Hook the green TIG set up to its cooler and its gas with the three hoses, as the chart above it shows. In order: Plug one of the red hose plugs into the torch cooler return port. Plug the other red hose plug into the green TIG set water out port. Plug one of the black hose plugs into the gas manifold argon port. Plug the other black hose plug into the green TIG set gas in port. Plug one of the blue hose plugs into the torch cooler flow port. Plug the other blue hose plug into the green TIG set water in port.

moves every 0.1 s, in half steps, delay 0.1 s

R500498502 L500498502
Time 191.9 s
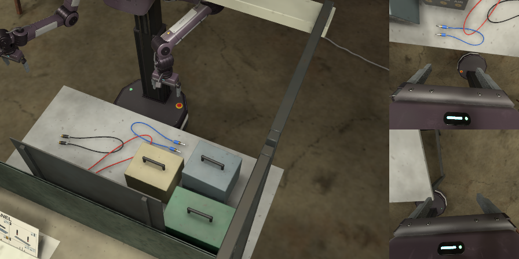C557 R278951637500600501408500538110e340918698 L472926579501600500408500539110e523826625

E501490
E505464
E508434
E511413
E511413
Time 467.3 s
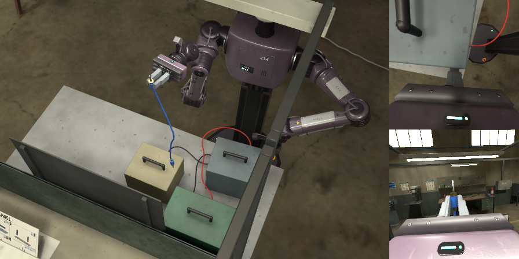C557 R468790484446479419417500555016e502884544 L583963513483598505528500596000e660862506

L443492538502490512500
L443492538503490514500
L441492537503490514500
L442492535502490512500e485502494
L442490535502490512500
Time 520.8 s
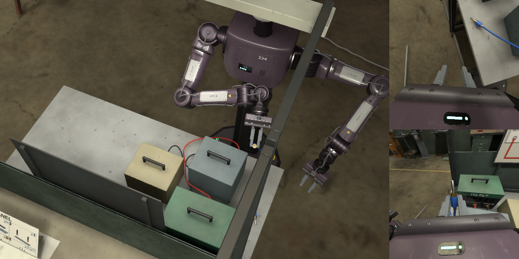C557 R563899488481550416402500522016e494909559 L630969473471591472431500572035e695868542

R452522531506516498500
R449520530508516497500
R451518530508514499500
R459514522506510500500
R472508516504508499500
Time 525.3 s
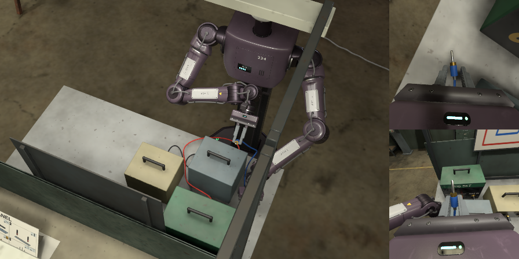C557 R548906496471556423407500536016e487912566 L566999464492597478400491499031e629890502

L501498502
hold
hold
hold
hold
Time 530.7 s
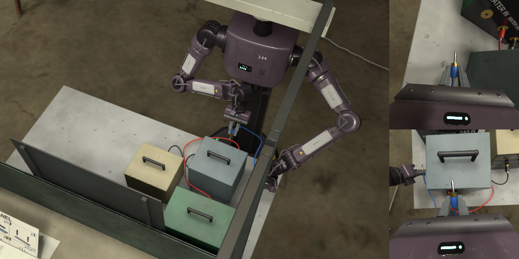C557 R548944532484591462408500539016e490932602 L571992479448583481415453524016e663885511

R493536536511502496500 L496498527502506518500
R492542532511504494500 L496498525502506518500
R491544529509504495500 L496498525501506516500
R486544528508502497500 L496496520500504513500
R484546527508502497500 L496496514499504509500e502500499
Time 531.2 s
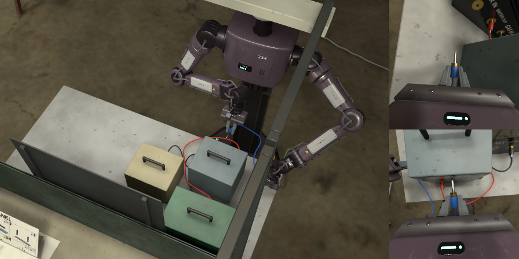C557 R545956540487595471409500541016e488933613 L570991485435575485425440528016e667887514

R482550523507504496500 L496496508
R486552520507504496500
R488554515508502497500
R487554511506502498500
R488554508
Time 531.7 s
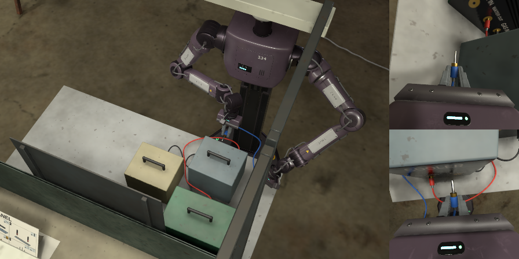C557 R542971545489597478410500544016e489933623 L570991485434574485426439529016e667886514

R487554506502500499500
R489552506
R491550505
R491550505
R491548505501500497500
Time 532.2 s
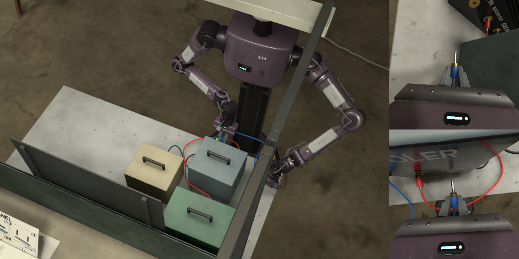C557 R539985545489597480410499544016e490933629 L570991485434574485426439529016e667886514

R492538503
R495528504500500500500
R497514503
hold
hold
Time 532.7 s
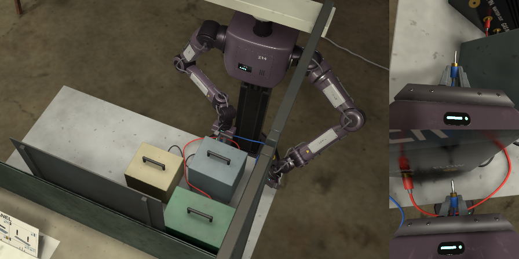C557 R537992546490597480410500544016e492933631 L570991485434574485426439529016e667886514

R501498502
hold
hold
hold
R500498500
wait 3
R499500498
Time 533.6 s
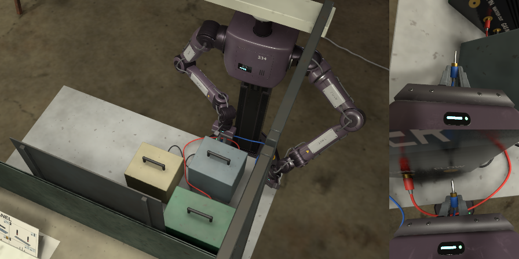C557 R538992545490597480410500544016e493933631 L570991485434574485426439529016e667886514

R497500492
R496500489
R497500491
hold
hold
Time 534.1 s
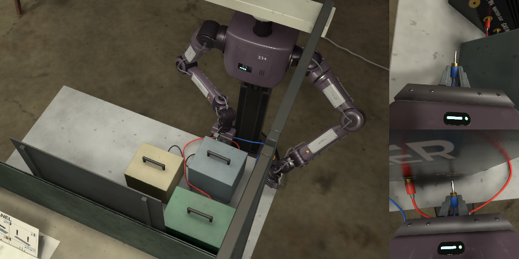C557 R537992542490598480410500544016e495934630 L570991485434574485426439529016e667886514

hold
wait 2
R500496500
R498494501
R496496499
R495498498
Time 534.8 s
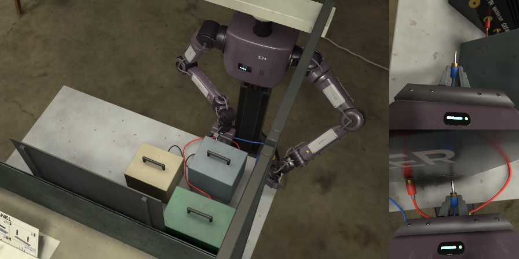C557 R537992542490597480410500544016e495934631 L570991485434574485426439529016e667886514

R496500493
R495500491
R496500493
R496498495
R493498492
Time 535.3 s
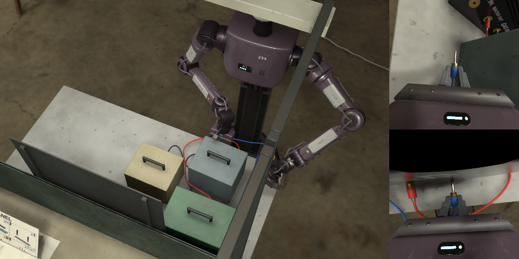C557 R536992540490598481410500544016e497935630 L570991485434574485426439529016e667886514

R492498488
R498500501500500500500
R499498503498500501500
hold
R498498501
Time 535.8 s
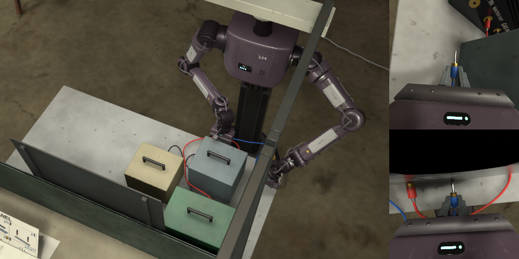C557 R536992540490598481410499543016e497935630 L570991485434574485426439529016e667886514

hold
R498498501
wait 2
R499500503
hold
R499502503
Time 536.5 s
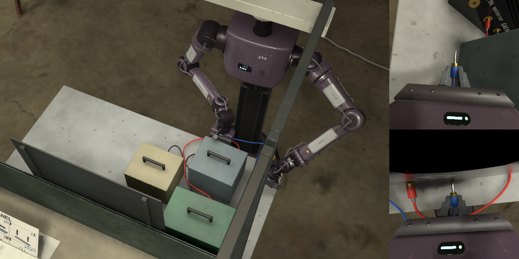C557 R536992540490598480410500544016e497935630 L570991485434574485426439529016e667886514

hold
R499500498
R498498494
R496496493
R495494491
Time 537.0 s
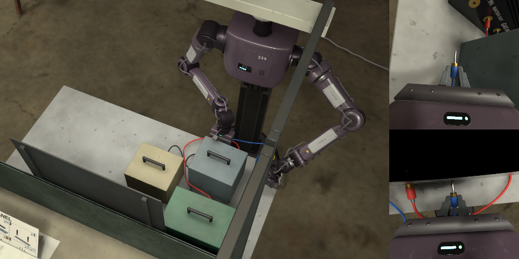C557 R536992540490598481410499544016e498936630 L570991485434574485426439529016e667886514

R494494489
R494494489
R495494491
R496494493
R501498502500500500500
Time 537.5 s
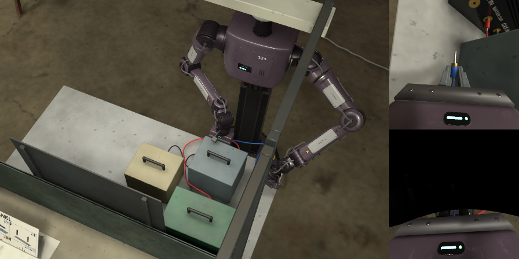C557 R535992538491598482410499544016e500936630 L570991485434574485426439529016e667886514

R501496502496500501500
hold
hold
hold
hold
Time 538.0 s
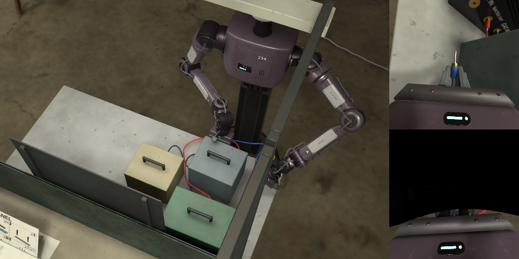C557 R535993538490598482410499544016e499936629 L570991485434574485426439529016e667886514

R501494502496500501509
hold
hold
R501492502
R500494500491498503500
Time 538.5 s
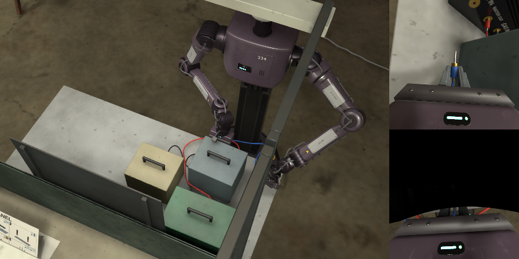C557 R535992538490598480410500544017e498936629 L570991485434574485426439529016e667886514

R498498501487498505509
R497498499487500505500
R497498499487500506500
R499498498487500506500
R497498499487500506500
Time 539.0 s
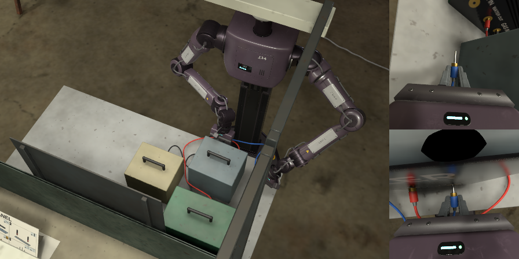C557 R535992538485594470410500544018e484931622 L570991485434574485426439529016e667886514

R500498500487500505500
R498498501487500505500
R498500501
hold
hold
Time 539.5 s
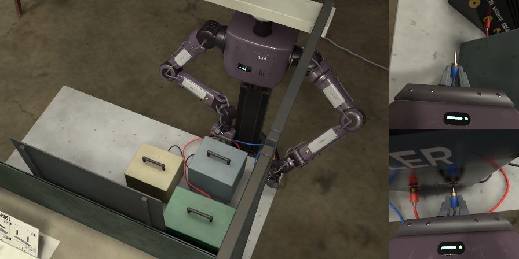C557 R534991537482590461410501544017e476926614 L570991485434574485426439529016e667886514

R497500499501500502507
R497498497
R496498493
R496498493
hold
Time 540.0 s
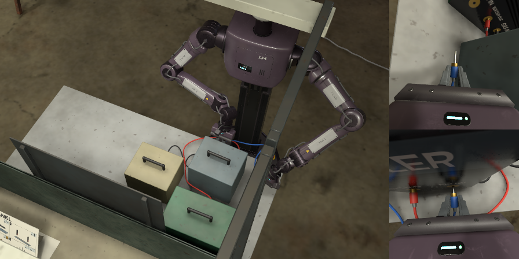C557 R534991536481591462410500544017e477927614 L570991485434574485426439529016e667886514

R497500499
hold
hold
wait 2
R498498501498500501490
hold
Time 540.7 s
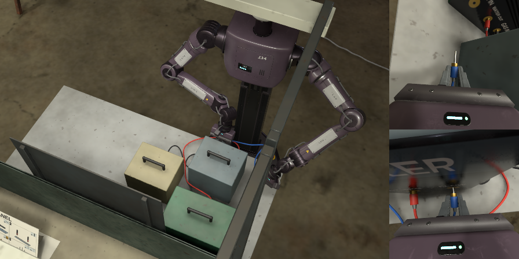C557 R534991536481590461410500544017e477926614 L570991485434574485426439529016e667886514

hold
hold
hold
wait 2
R497498499
R497500497
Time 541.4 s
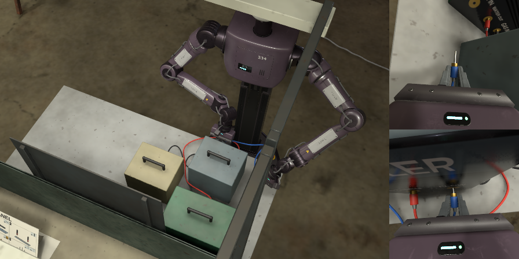C557 R534991536481590461410500544016e477927614 L570991485434574485426439529016e667886514

R497500497
R496500495
R494500496
R494500494
R493500492
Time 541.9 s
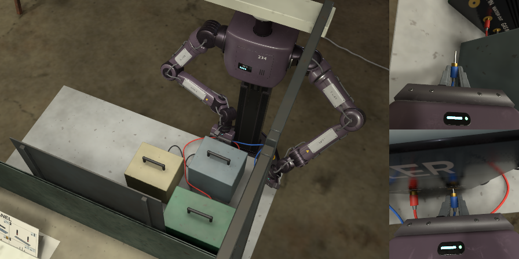C557 R533991536481590461410500544016e478927615 L570991486434574485426439529016e667886514

R493500492
R492500490
hold
R492500488
R491500486
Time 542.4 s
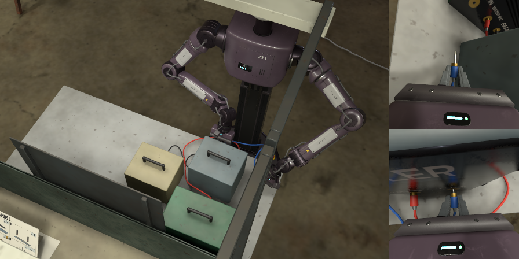C557 R533991535481590462410500544016e478928616 L570991486434574485426439529016e667886514

R491500486
hold
R494500489
R492500490
R492500490
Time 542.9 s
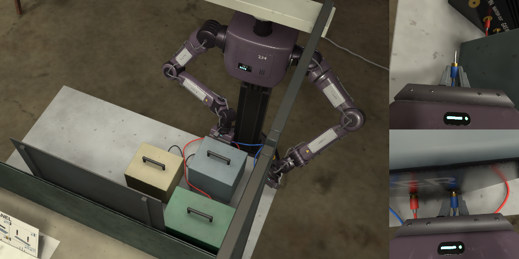C557 R532991534481590462410500544016e479928616 L570991486434574485426439529016e667886514

R492500490
R492500490
R492500490
R492500488
R491500486
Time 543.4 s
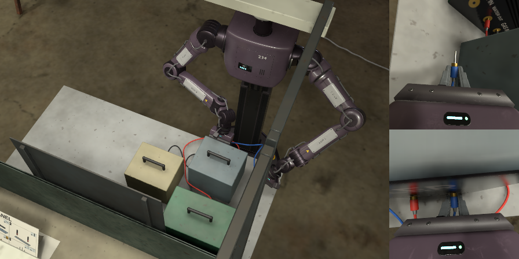C557 R532991533481591462410500544016e480929617 L570991486434574485426439529016e667886514

hold
hold
R492500488
R493502492
R494502496
R495500498
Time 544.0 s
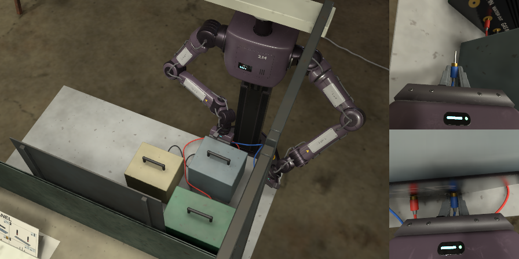C557 R532991533481590462410500544016e480928617 L570991485434574485426439529016e667886514

R498500501
R499500504
hold
R499500504500500500500
hold
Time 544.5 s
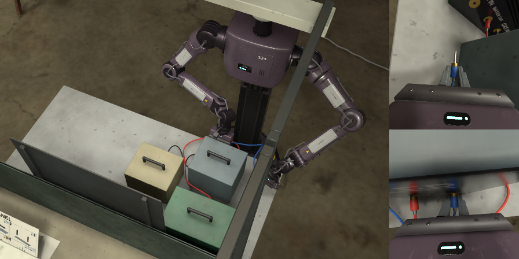C557 R532991533481590461410500544016e479928616 L570991485434574485426439529016e667886514

hold
R502500506
R503500509
hold
hold
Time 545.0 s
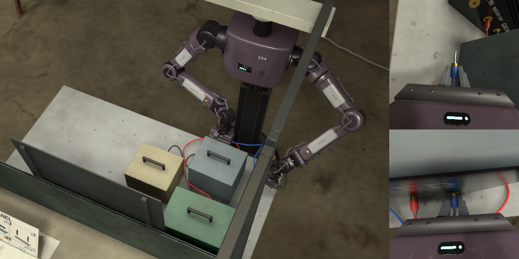C557 R532991533481590461410500544016e478927615 L570991485434574485426439529016e667886514

hold
R503500508500500500517
R502500506
hold
R503496508
